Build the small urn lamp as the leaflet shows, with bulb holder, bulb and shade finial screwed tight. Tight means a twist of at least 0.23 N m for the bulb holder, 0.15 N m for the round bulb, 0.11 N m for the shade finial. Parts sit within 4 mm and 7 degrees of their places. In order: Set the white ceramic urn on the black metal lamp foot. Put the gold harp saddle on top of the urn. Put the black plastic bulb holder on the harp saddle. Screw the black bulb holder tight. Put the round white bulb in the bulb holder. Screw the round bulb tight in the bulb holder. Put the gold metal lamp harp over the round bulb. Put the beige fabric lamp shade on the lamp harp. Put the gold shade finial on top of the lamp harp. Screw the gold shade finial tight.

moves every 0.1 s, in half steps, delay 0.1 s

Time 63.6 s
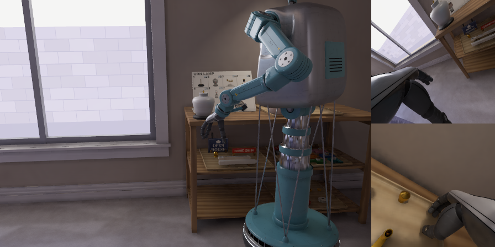C513 R716581774500600500528500596032t515524625i524571626m507570626e707492691 L527586558500600500564500423096t515512623i521394624m504394625e586505493

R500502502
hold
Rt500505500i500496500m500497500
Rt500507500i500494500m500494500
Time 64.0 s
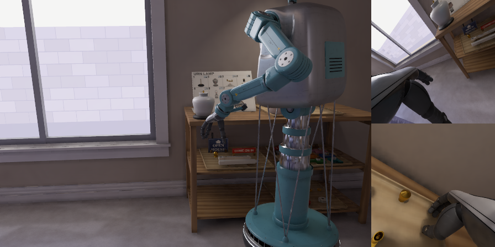C513 R716581775500600500528500596030t515525625i524570626m507570626e707492691 L527586558500600500564500423096t515512623i521394624m504394625e586505493

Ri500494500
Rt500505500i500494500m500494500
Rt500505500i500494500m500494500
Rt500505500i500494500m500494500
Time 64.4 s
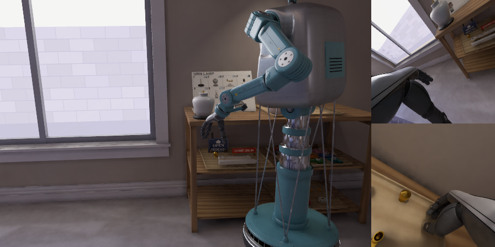C513 R716581775500600500528500596015t515532625i524562626m507562626e707492691 L527586558500600500564500423096t515512623i521394624m504394625e586505493

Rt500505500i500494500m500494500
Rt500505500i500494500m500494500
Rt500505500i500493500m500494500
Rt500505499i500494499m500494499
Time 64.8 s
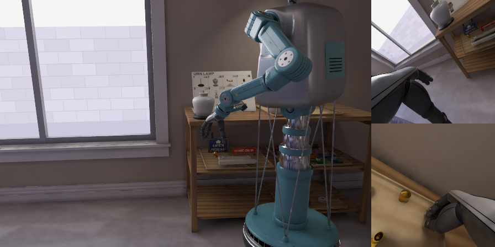C513 R716581775500600500528500596002t516538625i524555626m507554626e707492691 L527586558500600500564500423096t515512623i521394624m504394625e586505493

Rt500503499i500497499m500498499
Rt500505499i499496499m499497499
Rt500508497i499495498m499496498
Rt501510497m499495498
